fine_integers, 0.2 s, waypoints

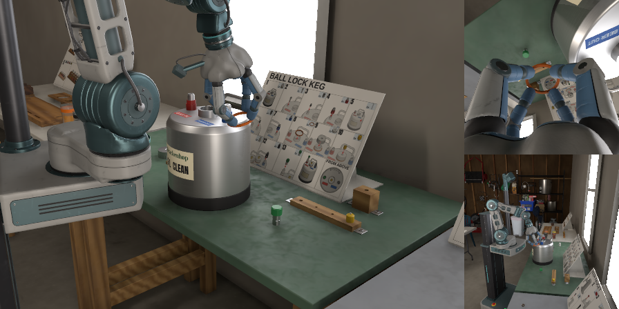R 387 -51 265, 31 7 -95, 77 57 29, 41, tips 0 -29 156, 31 0 156, 0 32 156, -29 0 156. Base. Camera -64 -1020 554, 39 86 -34, 91 -41 1
38694,-5080,26491,13139,25664,3003,4137,0,-2874,15569,3103,0,15593,0,3164,15584,-2923,0,15596,0,0,0

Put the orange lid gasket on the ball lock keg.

37871,-176,28883,11071,26876,3305,2659,0,-2095,15280,1717,0,15004,0,1849,15088,-1619,0,15090,-2,1,5
